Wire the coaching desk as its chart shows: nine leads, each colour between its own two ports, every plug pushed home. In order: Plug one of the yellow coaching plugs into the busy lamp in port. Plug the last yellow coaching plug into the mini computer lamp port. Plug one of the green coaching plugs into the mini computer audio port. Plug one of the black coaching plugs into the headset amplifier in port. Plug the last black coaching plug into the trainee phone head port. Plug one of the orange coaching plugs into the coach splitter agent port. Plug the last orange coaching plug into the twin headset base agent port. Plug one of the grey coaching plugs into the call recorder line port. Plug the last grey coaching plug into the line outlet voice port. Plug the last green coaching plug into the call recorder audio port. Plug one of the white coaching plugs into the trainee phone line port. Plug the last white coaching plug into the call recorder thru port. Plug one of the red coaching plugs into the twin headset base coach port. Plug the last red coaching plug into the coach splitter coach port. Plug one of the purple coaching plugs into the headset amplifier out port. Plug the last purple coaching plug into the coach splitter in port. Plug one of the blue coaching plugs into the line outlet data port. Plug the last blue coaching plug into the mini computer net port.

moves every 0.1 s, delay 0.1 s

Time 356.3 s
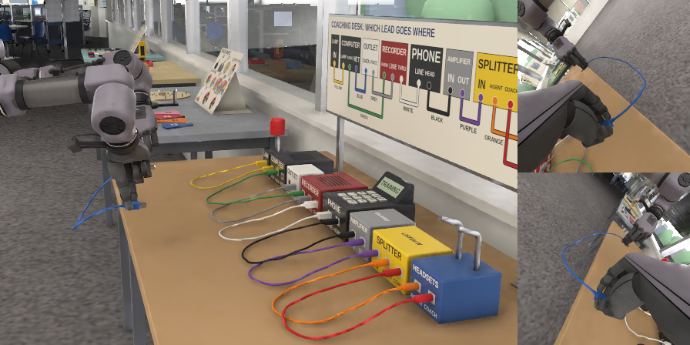C515 R437595552514599503481500598010t515533624i522559625m505559625r488543555l472540551e361537537 L429595626514599501491500600010t515466624i522441626m505441625r488457555l472460551e345546641

B539504510
B549506513
R501500500 B557507516
B562508517
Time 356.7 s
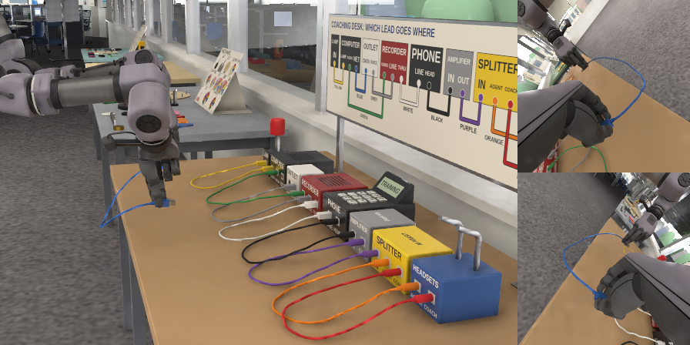C515 R454595557514599503478500598010t515533624i522559625m505559625r488543555l472540551e378537540 L444595631515599502488500599010t515466624i522441626m505441625r488457555l472460551e359546644

B565508518
B566508519
B565508518
B562508517
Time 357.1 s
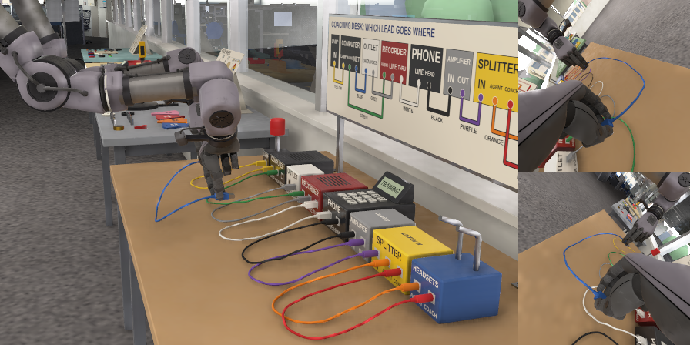C515 R484595569514599504473500596010t515533624i522559625m505559625r488543555l472540551e408537548 L470595643515599502483500599010t515466624i522441626m505441625r488457555l472460551e384546650

B556507516
B549506514
B541505511
B530504508
